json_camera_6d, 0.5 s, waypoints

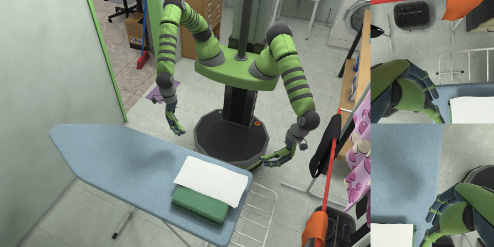R -18 38 1248, 51 86 -7, -29 25 93, 34, tips 15 16 147, 23 66 144, 6 65 143. L 333 154 1118, -80 43 42, -60 -54 -59, 34, tips 15 -16 147, 23 -65 144, 7 -66 144. Camera 1969, -5 -68 -73
{"right": {"position": [-0.018, 0.038, 1.248], "rotation": [-0.812, 0.450, -0.373, -0.289, 0.246, 0.925], "gripper": 0.034, "thumb": [0.015, 0.016, 0.147], "index": [0.023, 0.066, 0.144], "middle": [0.006, 0.065, 0.143]}, "left": {"position": [0.333, 0.154, 1.118], "rotation": [0.029, 0.728, -0.685, -0.600, -0.536, -0.594], "gripper": 0.034, "thumb": [0.015, -0.016, 0.147], "index": [0.023, -0.065, 0.144], "middle": [0.007, -0.066, 0.144]}}

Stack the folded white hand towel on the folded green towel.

{"right": {"position": [-0.002, -0.054, 1.247], "rotation": [-0.811, 0.455, -0.367, -0.287, 0.238, 0.928], "gripper": 0.034, "thumb": [0.015, 0.016, 0.146], "index": [0.024, 0.066, 0.144], "middle": [0.006, 0.065, 0.143]}, "left": {"position": [0.369, 0.069, 1.109], "rotation": [0.027, 0.731, -0.682, -0.601, -0.534, -0.595], "gripper": 0.034, "thumb": [0.015, -0.016, 0.146], "index": [0.023, -0.066, 0.143], "middle": [0.007, -0.066, 0.144]}}
